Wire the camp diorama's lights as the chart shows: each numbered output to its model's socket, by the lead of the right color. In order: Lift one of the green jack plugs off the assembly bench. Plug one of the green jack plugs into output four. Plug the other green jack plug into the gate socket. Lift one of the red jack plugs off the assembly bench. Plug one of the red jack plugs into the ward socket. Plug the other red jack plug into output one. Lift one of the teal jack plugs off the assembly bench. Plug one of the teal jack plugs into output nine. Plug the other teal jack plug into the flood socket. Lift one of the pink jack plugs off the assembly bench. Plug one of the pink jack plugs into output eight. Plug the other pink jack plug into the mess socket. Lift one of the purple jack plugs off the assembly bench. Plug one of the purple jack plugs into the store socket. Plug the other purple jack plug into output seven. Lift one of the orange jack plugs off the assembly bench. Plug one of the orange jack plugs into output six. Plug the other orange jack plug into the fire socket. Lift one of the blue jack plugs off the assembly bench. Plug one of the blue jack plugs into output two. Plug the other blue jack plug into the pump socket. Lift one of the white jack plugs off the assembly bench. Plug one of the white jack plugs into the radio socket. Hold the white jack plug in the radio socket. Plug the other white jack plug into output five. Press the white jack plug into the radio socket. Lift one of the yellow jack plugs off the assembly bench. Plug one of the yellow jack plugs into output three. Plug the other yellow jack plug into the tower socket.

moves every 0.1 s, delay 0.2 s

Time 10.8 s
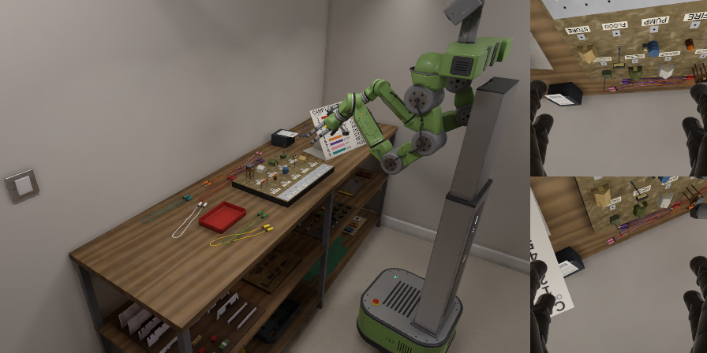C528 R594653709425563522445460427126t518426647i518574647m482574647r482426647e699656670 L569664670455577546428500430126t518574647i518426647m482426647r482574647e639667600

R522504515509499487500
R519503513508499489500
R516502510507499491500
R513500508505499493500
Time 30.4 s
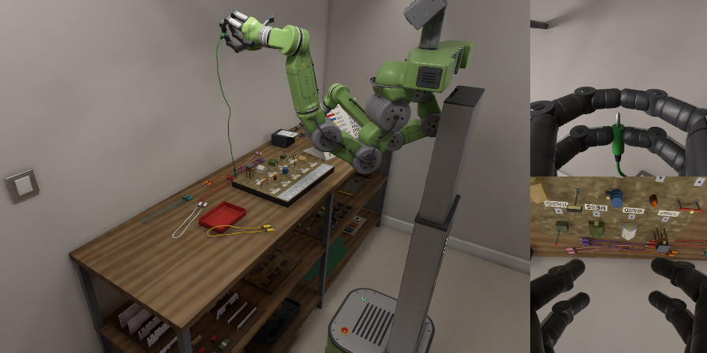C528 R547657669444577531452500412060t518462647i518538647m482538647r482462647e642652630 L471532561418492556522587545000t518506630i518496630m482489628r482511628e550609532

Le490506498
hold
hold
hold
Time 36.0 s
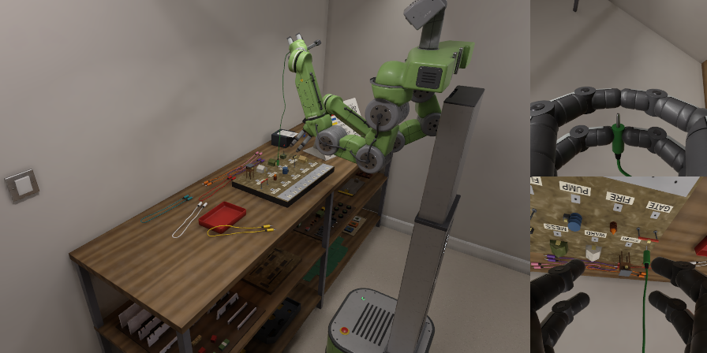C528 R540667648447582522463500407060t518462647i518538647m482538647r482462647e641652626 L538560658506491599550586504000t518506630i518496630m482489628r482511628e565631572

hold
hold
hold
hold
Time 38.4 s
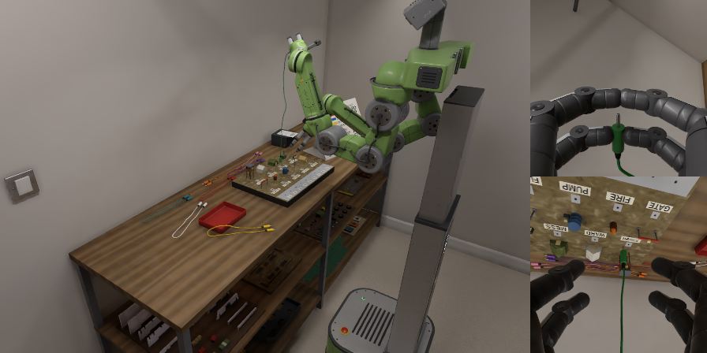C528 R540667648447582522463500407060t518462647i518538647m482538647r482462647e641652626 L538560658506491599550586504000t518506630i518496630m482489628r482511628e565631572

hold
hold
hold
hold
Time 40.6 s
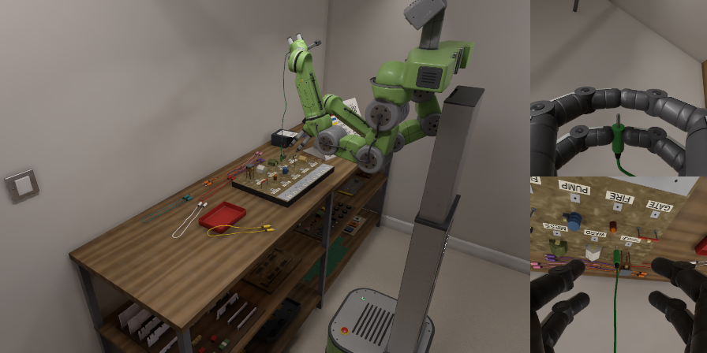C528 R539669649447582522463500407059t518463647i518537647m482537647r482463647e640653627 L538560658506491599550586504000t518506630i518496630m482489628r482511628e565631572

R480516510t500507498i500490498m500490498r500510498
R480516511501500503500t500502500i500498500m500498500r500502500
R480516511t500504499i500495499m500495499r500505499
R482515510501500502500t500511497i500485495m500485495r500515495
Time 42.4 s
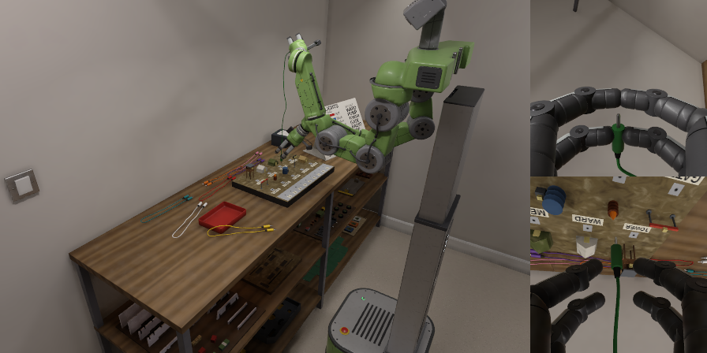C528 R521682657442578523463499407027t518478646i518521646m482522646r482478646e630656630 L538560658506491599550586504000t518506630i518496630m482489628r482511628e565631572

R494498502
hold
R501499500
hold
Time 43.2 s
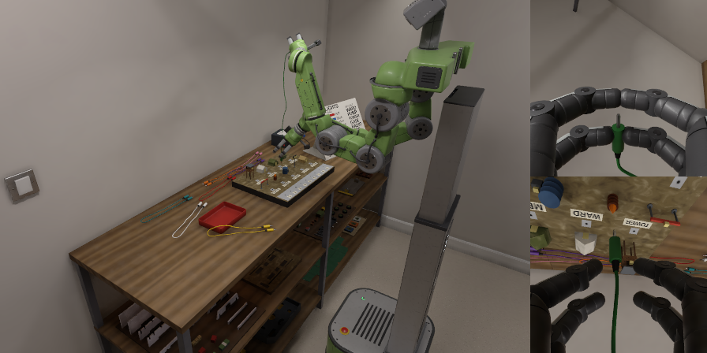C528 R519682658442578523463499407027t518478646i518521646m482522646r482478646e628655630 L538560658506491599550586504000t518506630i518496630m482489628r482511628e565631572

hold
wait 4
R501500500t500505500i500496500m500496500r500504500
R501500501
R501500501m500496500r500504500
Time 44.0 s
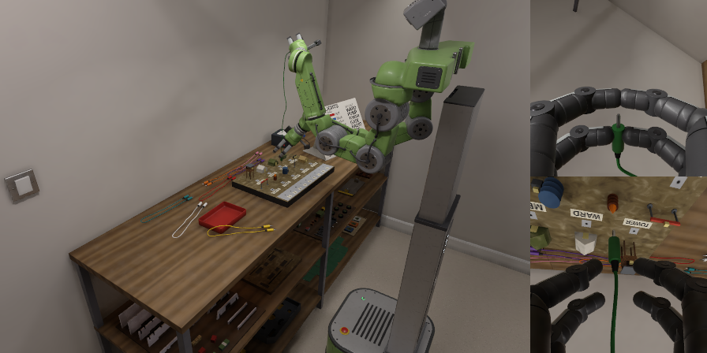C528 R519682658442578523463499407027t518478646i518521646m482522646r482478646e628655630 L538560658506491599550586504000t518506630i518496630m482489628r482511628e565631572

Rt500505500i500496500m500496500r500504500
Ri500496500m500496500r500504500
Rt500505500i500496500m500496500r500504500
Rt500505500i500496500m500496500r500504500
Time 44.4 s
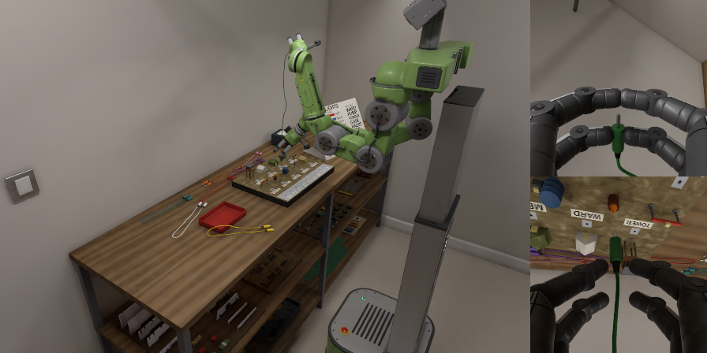C528 R519682659442578523463499407016t518485646i518517646m482517646r482483646e628655630 L538560658506491599550586504000t518506630i518496630m482489628r482511628e565631572

Rt500505500i500496500m500496500r500504500
Rt500505500i500496500m500496500r500504500
Rt500505500i500496500m500495500r500505500
Rt500499500i500501500m500495500r500505500
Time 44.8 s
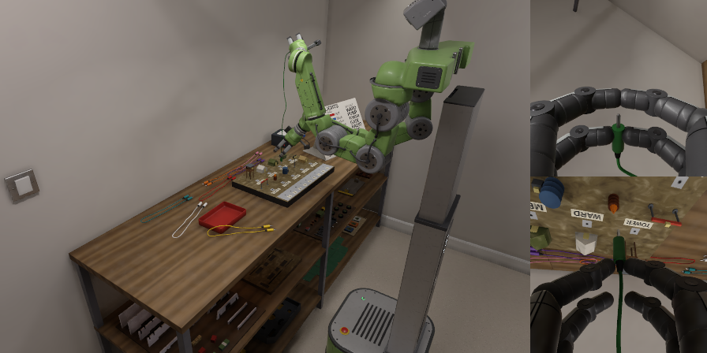C528 R519682659442578523463499407006t518491647i518512646m482513646r482487646e628655630 L538560658506491599550586504000t518506630i518496630m482489628r482511628e565631572

Rt500499500m500495500r500505500
Rm500495500r500505500
Rt500504499i500495499m500498499r500502499
Rt500508497i500490497m500493496r500507496
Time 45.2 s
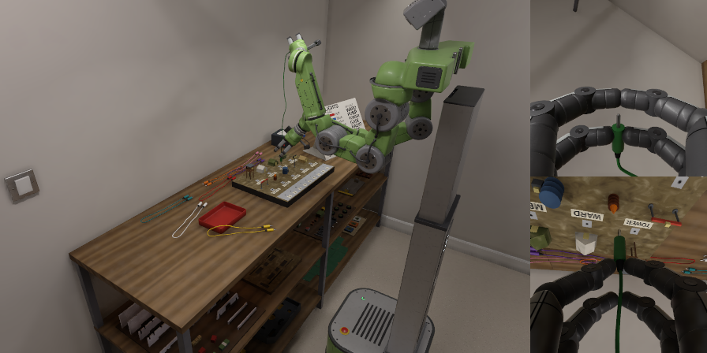C528 R519682659442578523463499407006t518491647i518513647m482507647r482493647e628655630 L538560658506491599550586504000t518506630i518496630m482489628r482511628e565631572

R503500499t500511495i500485494m500488493r500512493 L500503499500501502500
R509504498501500500500 L495520497500504509500
R516507496502500500500m500489495r500511495 L489539496500506516500
R520507494502500500500 L486549495500507519500
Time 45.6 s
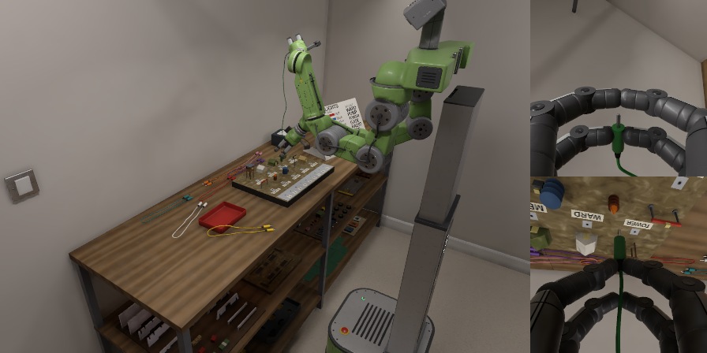C528 R520682659442578523463500407002t518493646i518511646m482506645r482494645e628655630 L538561658508492599548588504000t518506630i518496630m482489628r482511628e565632572

R521503494502500501500 L486550495499507519500
R521499494502500502500 L487550495499507517500
R522497494501500502500 L487551495500506517500
R522498494499501502500 L488551496500506516500
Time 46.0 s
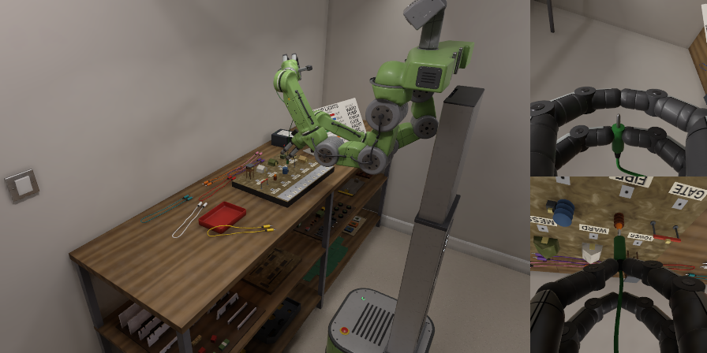C528 R528684657441577525463502407001t518493646i518511646m482506645r482494645e636658628 L532582656519496598523597499000t518506630i518496630m482489628r482511628e564641567

R522499494499501502500 L489551496499506515500
R521503495499501501500 L490550496499506515500
R519508497499501500500 L491550495499505515500
R516513498499501498500e511507498 L492550493500505515500e500505498
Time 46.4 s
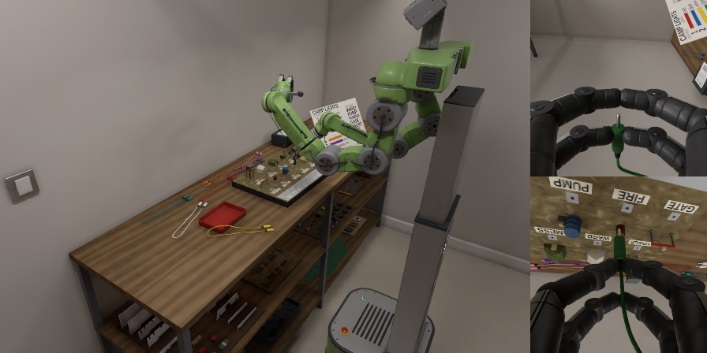C528 R537684654439575525462500408001t518493646i518511646m482506645r482494645e646660626 L526605654528502596500600498000t518506630i518496630m482489628r482511628e564648564

R512516498499501497500 L494550492500506515500
R509519498 L495549490500506515500
R508521499 L495550488500505515500
R505521500 L496549486501505515500
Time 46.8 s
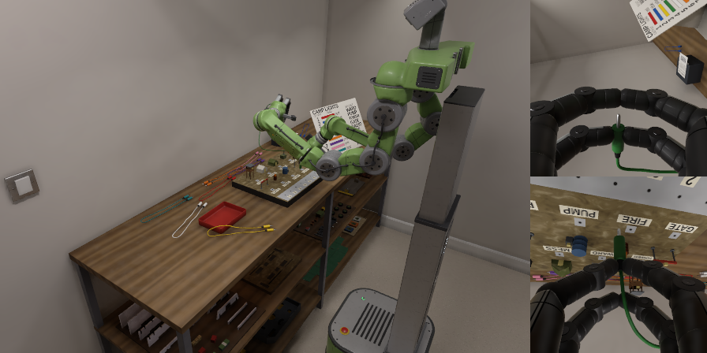C528 R543690653441577525461500408001t518493646i518511646m482506645r482494645e652662625 L523627651535508593478597500000t518506630i518496630m482489628r482511628e564652561

R503520500 L498548484501506515500
R502516500 L498547482502506516500
R501511500 L497547479504505517500
R501507500 L497546477505505517500
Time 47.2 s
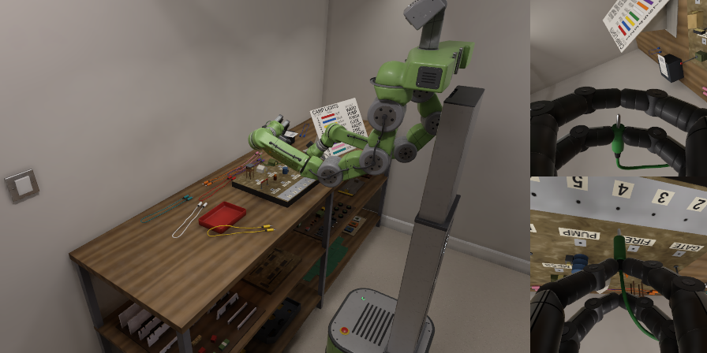C528 R544699653442577525461500408001t518493646i518511646m482506645r482494645e655664625 L521648644539515591456590504000t518506630i518496630m482489628r482511628e565657559

R502507499 L497545475506504518500
R502507499 L498543472508503519500
R501506499 L499539472509502519500
R501503500 L500523482506501512500
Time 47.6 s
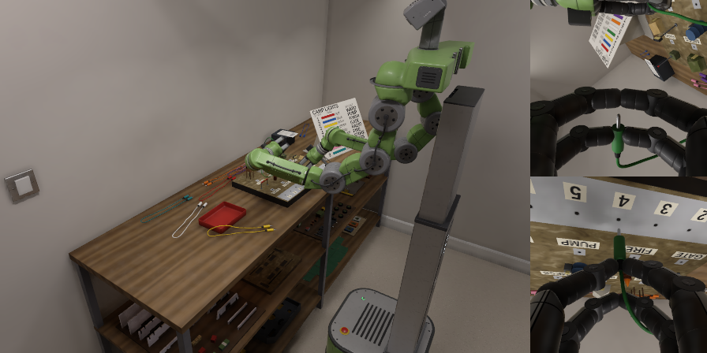C528 R544703653442577525461500408001t518493646i518511646m482506645r482494645e656665625 L519669634541518590435575515000t518506630i518496630m482489628r482511628e567662555

R501501500
L501500500
hold
hold
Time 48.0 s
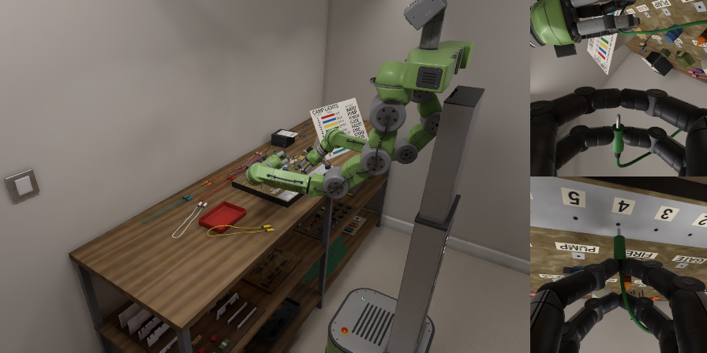C528 R544704653442577525461500408001t518493646i518511646m482506645r482494645e656665625 L519677628540516590426563521000t518506630i518496630m482489628r482511628e569665551

hold
hold
hold
hold
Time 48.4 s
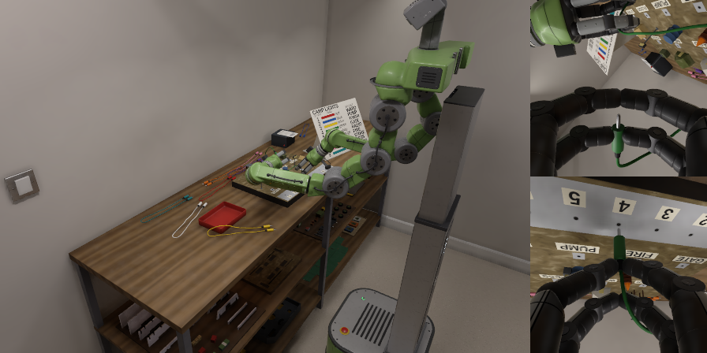C528 R544704653442577525461500408001t518493646i518511646m482506645r482494645e656665625 L519677628540517590426563521000t518506630i518496630m482489628r482511628e569665551

hold
hold
R501500500500501500500 L501499500
R501501501500502500500
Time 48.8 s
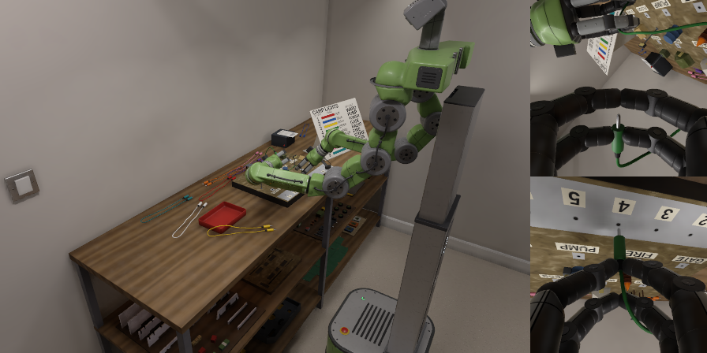C528 R544704653442577525461500408001t518493646i518511646m482506645r482494645e656665625 L519677628540517590426564521000t518506630i518496630m482489628r482511628e569665551

R501503500
R501504500500501501500
R499504501
R498505502
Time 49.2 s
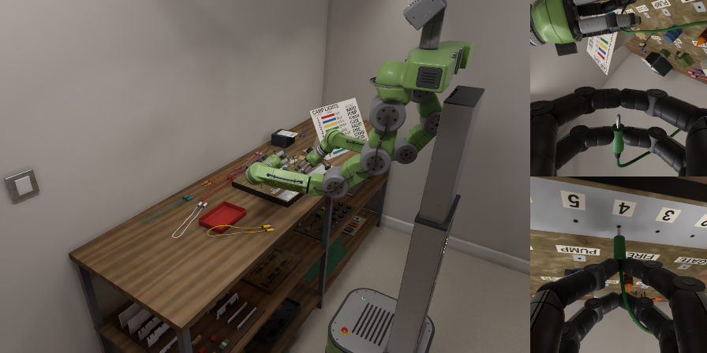C528 R544706653442577526459500409001t518493646i518511646m482506645r482494645e656665625 L519677628540517590426564521000t518506630i518496630m482489628r482511628e569665551

R498505501
R500504500
R502503499
hold
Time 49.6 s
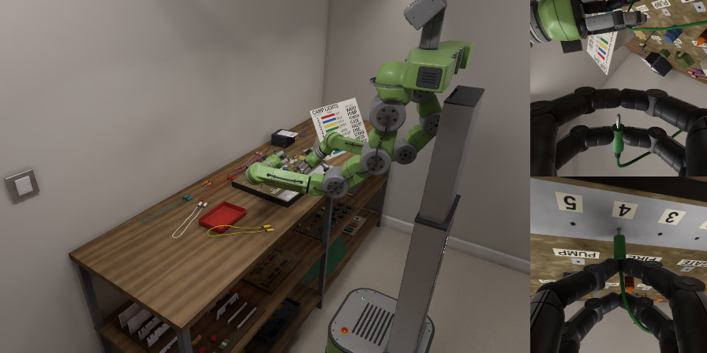C528 R543708654442577526459500409001t518493646i518511646m482506645r482494645e655666625 L519677628540517590426564521000t518506630i518496630m482489628r482511628e569665551

hold
hold
R502503500
R503505499
R503507499
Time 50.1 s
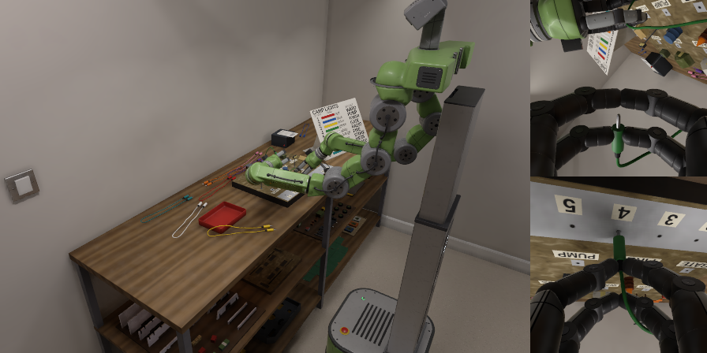C528 R543708654442577526459500409001t518493646i518511646m482506645r482494645e656666625 L519677628540517590426563521000t518506630i518496630m482489628r482511628e569665551

R503508500
R503510500
R502511500
hold
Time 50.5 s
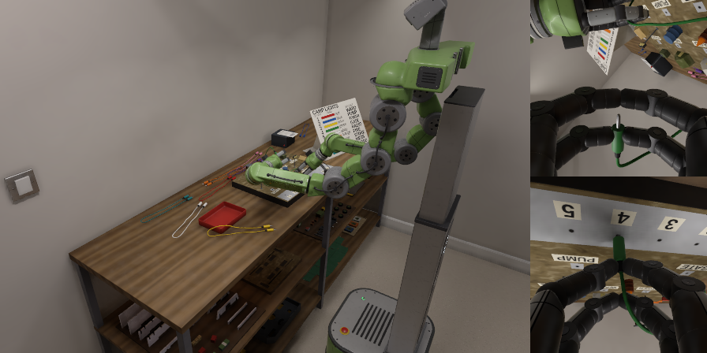C528 R544709654441577526459499409001t518493646i518511646m482506645r482494645e656666625 L519677628540517590426563521000t518506630i518496630m482489628r482511628e569665551

R502506500
hold
hold
R503504500m500490495r500510495
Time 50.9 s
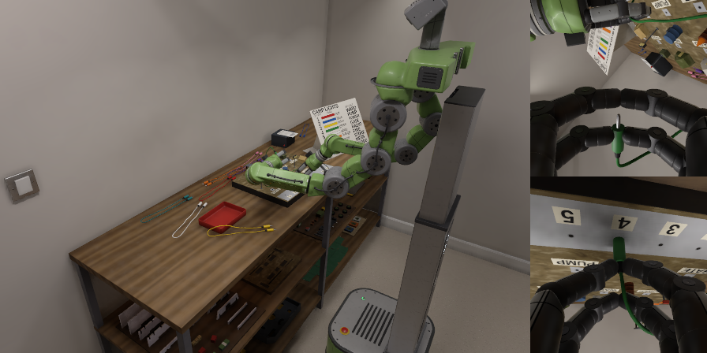C528 R544711654441577526458499409001t518493646i518511646m482506645r482494645e656667625 L519677628540517590426564521000t518506630i518496630m482489628r482511628e568665551

R503502500t501498500i500498499m500501499r500499499
R504500499t501480502i500517501m500521502r500479502
R506498498t501468501i500530501m500533502r500467502
R509494497500500500500t500471500i500533500m500534501r500466501
R512490495t500481499i500521500
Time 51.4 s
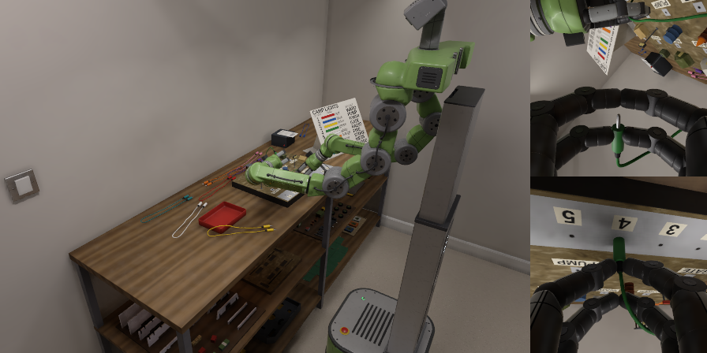C528 R544711653442577526459500409008t518489647i518513646m482509645r482491645e657666625 L519677628540517590426564521000t518506630i518496630m482489628r482511628e569665551

R516489493i500509499
R517488492i500502500
R516484493
R515479494
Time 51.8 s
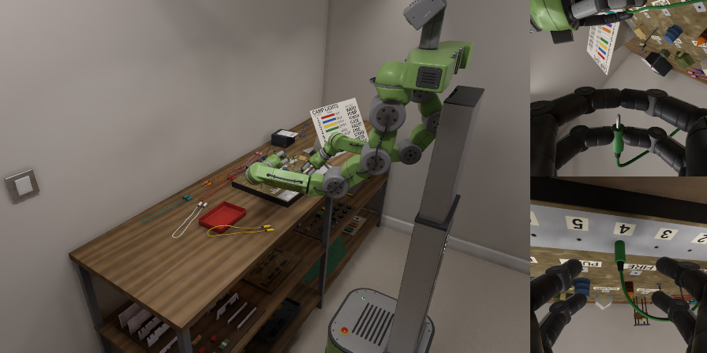C528 R549707652442577526458500409068t519458647i518543647m482542647r482458647e661666624 L519677628540517590426564521000t518506630i518496630m482489628r482511628e569665551

R512468495
R508459497
R498454501497499499500
R488453506493497498500
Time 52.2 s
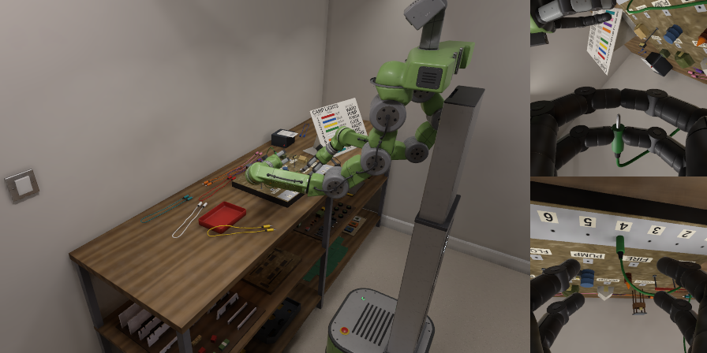C528 R555698649442577526459500409069t519458647i518543647m482543647r482457647e667663623 L519677628540517590426564521000t518506630i518496630m482489628r482511628e569665551

R474456510492496496500
R464461510492496494500
R459463507493497492500
R459464503494498490500
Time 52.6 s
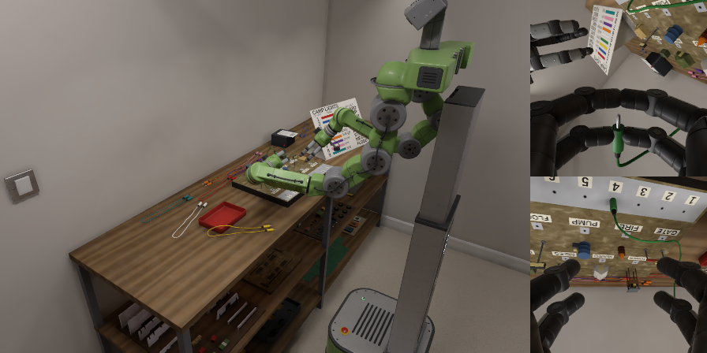C528 R550679651443580518462494408069t519457647i518543647m482543646r482457646e655658625 L519677628540517590426563521000t518506630i518496630m482489628r482511628e569665551

R459465497495500489500
R459466491496500488500
R462471482495500485500
R466476475494500483500
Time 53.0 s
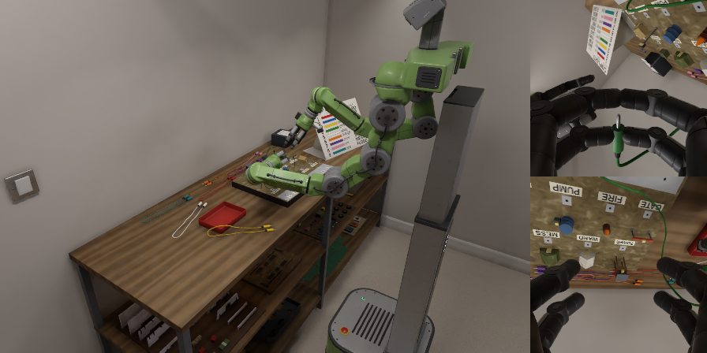C528 R532664652455589509463490408069t519457647i518543647m482543646r482457646e627644631 L519677628540517590426564521000t518506630i518496630m482489628r482511628e569665551

R473485471491499482500
R483495469488499481500
R496507468485499481500e466468502
R506516470484499483500e475486503
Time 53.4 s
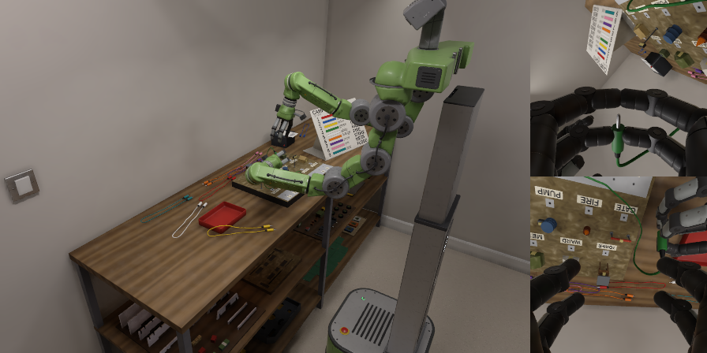C528 R517655642479598500461491408069t519457647i518543647m482543646r482457646e602621632 L519677628539517590426564521000t518506630i518496630m482489628r482511628e569665551

R508514481489500489500e486496503
R505506493495500496500e493499502
Re497501502
hold
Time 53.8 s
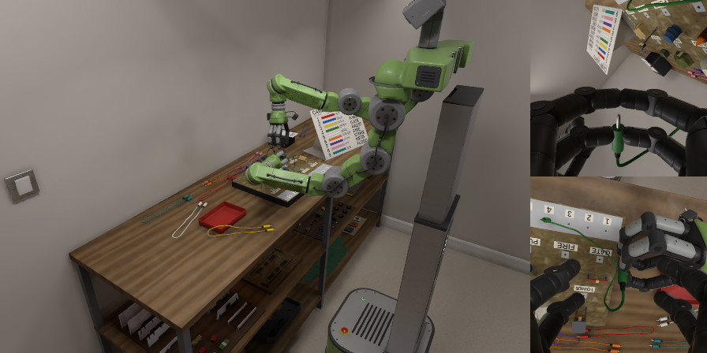C528 R518659630504598481459484410069t519457647i518543647m482543646r482457646e591612632 L518677628540517590426564521000t518506630i518496630m482489628r482511628e569665551

hold
R497503500t500502500i500498500m500498500r500502500
R493506501501499501500t500507500i500493500m500493500r500507500
R491507502t500512500i500488500m500488500r500512500
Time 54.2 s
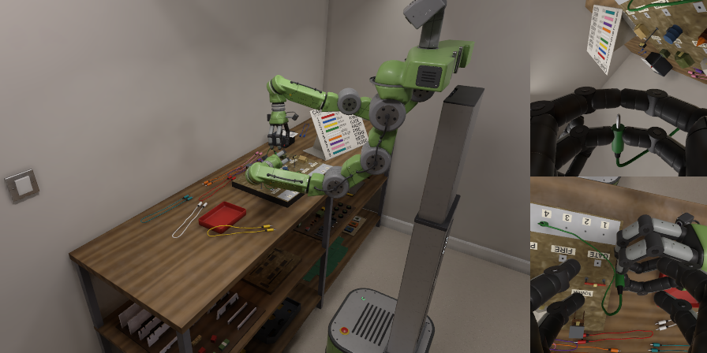C528 R518660629504598479459483410069t519457647i518543647m482543646r482457646e591612633 L519677628540517590426563521000t518506630i518496630m482489628r482511628e569665551

R490508503t500512500i500488500m500488500r500512500
R490509504t500512500i500488500m500488500r500512500
R490509504t500511500i500488500m500488500r500512500
R490508504501500501500t500506500i500495500m500495500r500505500
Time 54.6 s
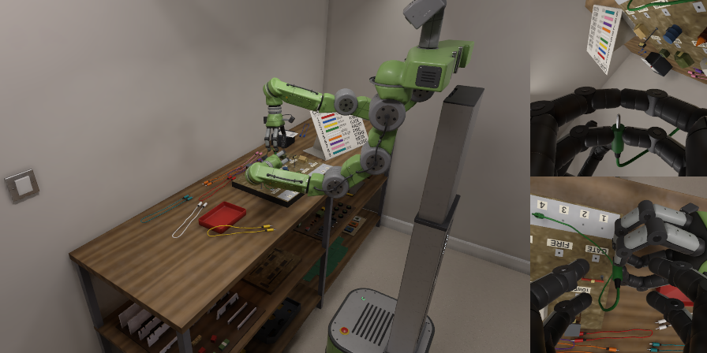C528 R513663630504598480460483410049t519468647i518534647m482533647r482467647e587613633 L519677628540517590426564521000t518506630i518496630m482489628r482511628e569665551

R492507503t500504500i500495500m500495500r500505500
R496504501t500503499i500496499m500497499r500503499
Rt500506498i500491498m500492498r500508498
Rt500501500i500499500m500499500r500501500
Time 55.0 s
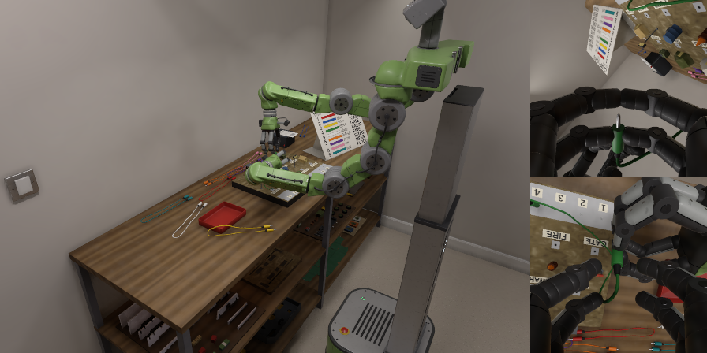C528 R508667631504598481460484410030t519478647i518524647m482524647r482476647e583612634 L519677628540517590426564521000t518506630i518496630m482489628r482511628e569665551

Rt500503499i500496499m500496499r500504499
Rt500497501i500502501m500502501r500498501
Rm500501501r500499501
R503499501
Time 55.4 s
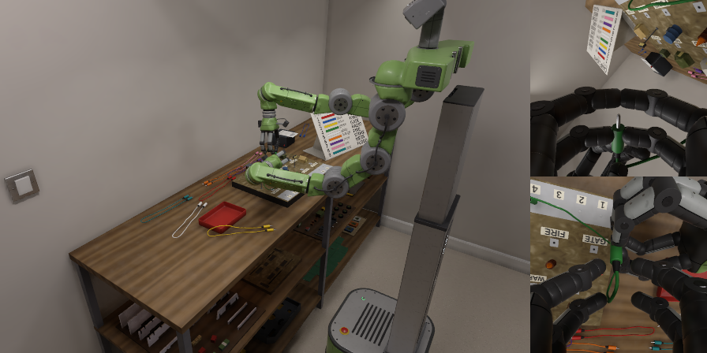C528 R508668631504598481460484410022t519481646i518519646m482520646r482480646e582612634 L519677628540517590426564521000t518506630i518496630m482489628r482511628e569665551

hold
Ri500501500
hold
hold
